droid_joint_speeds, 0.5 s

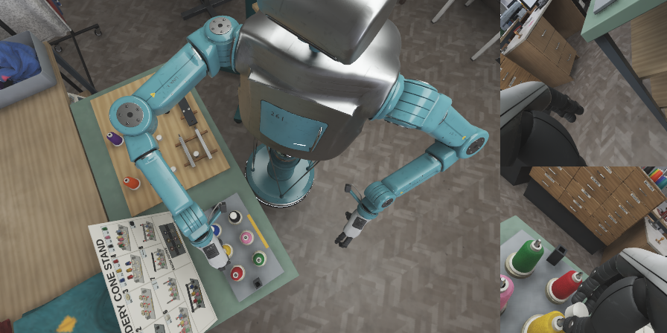R joints 94 25 -111 84 80 -33 18, 552 -45 130, 0 0 -100, 66 75 0, 14, tips 16 32 124, 21 61 125, 3 61 126. L joints -31 52 -8 128 7 -48 48, 294 325 -14, 0 0 -100, -100 0 0, 96, tips 15 12 123, 21 -106 124, 4 -106 125. Torso joints 358. Base. Camera 477 44 928, -27 -15 -95, -41 91 -3

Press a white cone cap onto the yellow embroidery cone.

[-0.09, -0.03, -0.05, -0.07, -0.06, 0.10, 0.01, 1.00, 0.000, 0.000, 0.000, 0.000, 0.000, 0.000, 0.000, 0.000, 0.000, 0.00, 0.00, 0.00, 0.00, 0.00, 0.00, 0.00, 0.00, 0.000, 0.000, 0.000, 0.000, 0.000, 0.000, 0.000, 0.000, 0.000, 0.001, 0.000, 0.000, 0.000]
